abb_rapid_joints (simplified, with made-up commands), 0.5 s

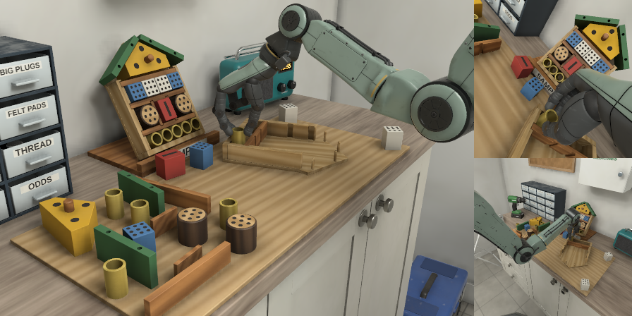R joints 6 20 93 18 -80 -28, 685 11 85, 0 0 -100, 92 40 1, 21, tips 20 35 148, 31 74 150, 7 76 149, -14 51 68. Torso joints 780. Base. Camera 4 805 469, 60 -69 -40, -76 -65 0
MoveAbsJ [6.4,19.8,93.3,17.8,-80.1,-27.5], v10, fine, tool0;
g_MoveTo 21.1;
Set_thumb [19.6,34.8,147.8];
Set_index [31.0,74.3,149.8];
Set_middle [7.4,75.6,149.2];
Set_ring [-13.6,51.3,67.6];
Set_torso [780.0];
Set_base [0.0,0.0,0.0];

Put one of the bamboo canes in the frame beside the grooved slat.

MoveAbsJ [6.4,19.2,92.2,17.9,-78.4,-28.1], v30, fine, tool0;
g_MoveTo 6.2;
Set_thumb [20.1,53.8,141.9];
Set_index [29.3,64.3,146.7];
Set_middle [7.5,66.2,145.4];
Set_ring [-13.6,50.5,68.3];
